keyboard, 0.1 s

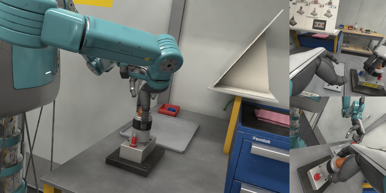R 26 229 665, 0 100 0, -8 0 100, 57, tips 15 11 125, 24 82 125, 6 83 125. L 25 195 836, 8 69 -72, -99 0 -11, 33, tips 15 -14 125, 15 -79 126, 6 -43 74. Base. Camera 347, 3 23 97, 99 -14 0

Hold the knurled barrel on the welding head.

R> d1 s1 q7 x1 L> x1
